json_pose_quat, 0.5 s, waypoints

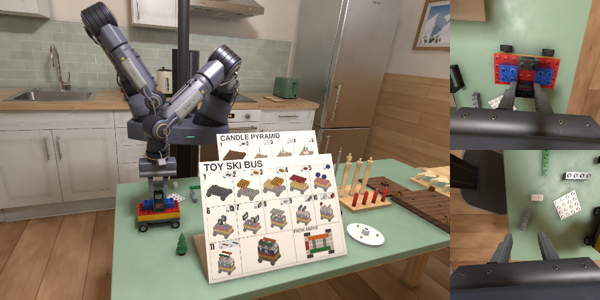R 311 -58 891, 0 1 -100, 92 39 0, 46. L 537 -9 853, 0 0 -100, 25 -97 0, 31. Base. Camera 1308 158 1298, -94 5 -34, 3 100 6
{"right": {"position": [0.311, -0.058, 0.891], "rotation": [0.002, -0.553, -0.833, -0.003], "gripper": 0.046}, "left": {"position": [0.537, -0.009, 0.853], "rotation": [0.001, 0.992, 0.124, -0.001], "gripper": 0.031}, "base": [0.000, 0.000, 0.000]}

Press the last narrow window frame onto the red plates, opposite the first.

{"left": {"position": [0.537, -0.009, 0.842], "rotation": [-0.003, 0.992, 0.126, -0.001], "gripper": 0.000}, "base": [0.000, 0.000, -0.001]}
